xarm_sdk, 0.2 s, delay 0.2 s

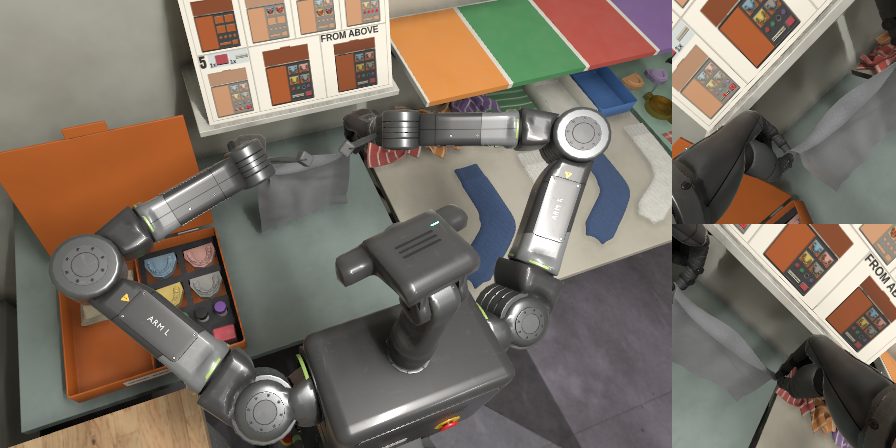R 513 -117 1064, 11 -1 -99, 98 14 11, 0, tips 11 42 124, 18 50 125, 6 45 62, -10 43 56, -22 42 51. L 527 102 1048, 11 0 -99, -98 18 -11, 0, tips 16 -39 122, 17 -54 124, 7 -45 63, -10 -43 56, -22 -42 51. Base. Camera -114 215 1901, 46 -23 -86, -34 -94 7
right.set_servo_cartesian([512.6, -117.5, 1063.6, 173.8, 1.3, 97.8])
right.set_gripper_position(0)
right.move_thumb(10.6, 42.5, 124.1)
right.move_index(18.2, 49.8, 125.2)
right.move_middle(6.2, 45.3, 62.5)
right.move_ring(-10.0, 43.3, 55.6)
right.move_little(-22.0, 42.1, 51.0)
left.set_servo_cartesian([527.2, 101.8, 1047.7, -173.8, 1.1, -100.3])
left.set_gripper_position(0)
left.move_thumb(15.6, -39.1, 122.4)
left.move_index(16.9, -53.6, 123.9)
left.move_middle(6.6, -44.7, 63.2)
left.move_ring(-9.8, -42.7, 55.6)
left.move_little(-21.8, -42.2, 50.8)
base.move(0.0, 0.0, 0.0)

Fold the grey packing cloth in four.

right.set_servo_cartesian([514.7, -117.6, 1058.5, 173.8, 1.3, 97.8])
right.move_thumb(16.7, 54.8, 119.6)
right.move_index(19.2, 38.1, 120.3)
right.move_middle(6.2, 45.0, 62.7)
right.move_ring(-10.0, 43.2, 55.5)
right.move_little(-21.4, 41.3, 51.6)
left.set_servo_cartesian([530.4, 102.3, 1040.5, -173.8, 1.1, -100.3])
left.move_thumb(16.3, -44.6, 120.6)
left.move_index(17.6, -47.9, 121.5)
left.move_middle(6.5, -44.7, 63.1)
left.move_ring(-9.7, -42.1, 56.2)
left.move_little(-21.2, -41.4, 51.5)
base.move(0.1, 0.0, 0.0)
